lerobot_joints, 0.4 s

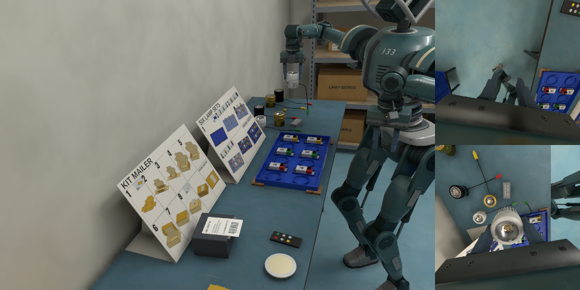R joints 58 94 -42 131 -78 100 -15, 291 -369 1076, 0 0 -100, -81 59 0, 58. L joints 75 85 -61 132 -82 101 92, 310 335 1058, 0 0 -100, 70 -71 0, 39. Torso joints 434. Base. Camera 968 1135 1605, -16 -87 -47, -97 23 -10
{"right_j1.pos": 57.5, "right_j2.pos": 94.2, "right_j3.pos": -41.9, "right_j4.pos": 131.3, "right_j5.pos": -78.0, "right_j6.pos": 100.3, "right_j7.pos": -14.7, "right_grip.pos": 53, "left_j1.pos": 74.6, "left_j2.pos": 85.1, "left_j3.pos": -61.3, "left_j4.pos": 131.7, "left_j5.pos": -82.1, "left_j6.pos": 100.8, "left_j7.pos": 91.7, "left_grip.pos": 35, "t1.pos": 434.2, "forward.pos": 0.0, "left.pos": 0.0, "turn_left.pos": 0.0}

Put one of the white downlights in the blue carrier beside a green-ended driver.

{"right_j1.pos": 62.8, "right_j2.pos": 72.8, "right_j3.pos": -43.8, "right_j4.pos": 133.8, "right_j5.pos": -81.6, "right_j6.pos": 109.8, "right_j7.pos": 5.4, "right_grip.pos": 49, "left_j1.pos": 74.3, "left_j2.pos": 85.2, "left_j3.pos": -61.6, "left_j4.pos": 131.7, "left_j5.pos": -82.5, "left_j6.pos": 100.4, "left_j7.pos": 91.6, "left_grip.pos": 35, "t1.pos": 436.8, "forward.pos": 0.2, "left.pos": 0.0, "turn_left.pos": 0.0}
